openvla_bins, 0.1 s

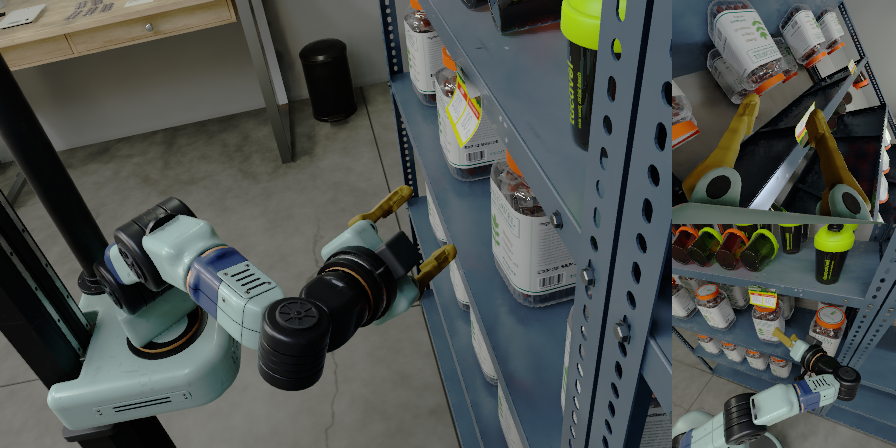R 85 5 620, 52 -38 77, -60 -80 1, 60. Camera 1574, -18 -76 -62

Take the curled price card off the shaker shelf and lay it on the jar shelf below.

132 121 129 140 131 120 153
